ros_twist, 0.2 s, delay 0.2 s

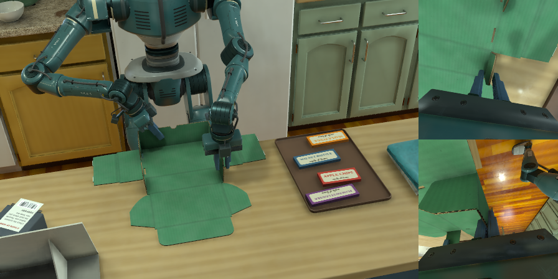R 392 -62 910, 4 50 -86, -100 -1 -5, 2. L 598 108 914, -14 0 -99, -1 100 0, 20. Base. Camera 1850 -114 1938, -80 12 -59, 18 98 -4

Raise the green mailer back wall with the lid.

right_twist: {linear: {x: 0.000, y: 0.000, z: 0.000}, angular: {x: 0.00, y: 0.00, z: 0.00}}
right_gripper: {position: 0.000}
left_twist: {linear: {x: 0.000, y: 0.000, z: 0.000}, angular: {x: 0.00, y: 0.00, z: 0.00}}
left_gripper: {position: 0.014}
cmd_vel: {linear: {x: 0.000, y: 0.000}, angular: {z: 0.00}}
